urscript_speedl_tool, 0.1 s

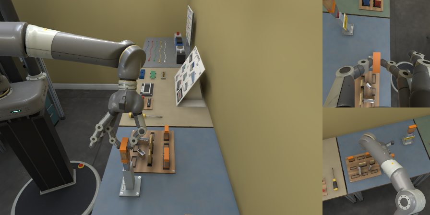R -123 461 439, -8 87 -49, -100 -7 5, 15, tips 0 -20 176, 30 95 176, 0 19 177, -30 95 176. Base. Camera 721, 0 59 81, 100 0 0

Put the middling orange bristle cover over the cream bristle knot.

speedl(in_tool([-0.019, 0.000, 0.034, 0.00, 0.00, 0.00]), a=5)
rq_move(254)
set_thumb([0.000, 0.000, 0.000])
set_index([0.000, 0.000, 0.000])
set_middle([0.000, 0.000, 0.000])
set_ring([0.000, 0.000, 0.000])
set_base([0.000, 0.000, 0.00])
